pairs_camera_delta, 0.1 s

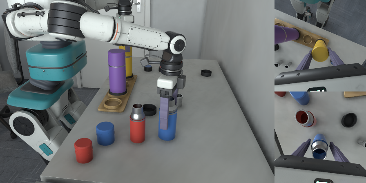R 105 91 812, 0 90 43, 39 -40 83, 86. L -62 -224 1231, 0 90 43, -37 -40 84, 67. Base. Camera 501, 0 -90 -43

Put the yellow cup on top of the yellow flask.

R: position x=+0 y=+0 z=+0 | L: position x=+0 y=+3 z=+1 rotation rx=+0.0 ry=+0.0 rz=+0.0 grip=-10 | base forward=+0 left=+0 turn_left=+0.0
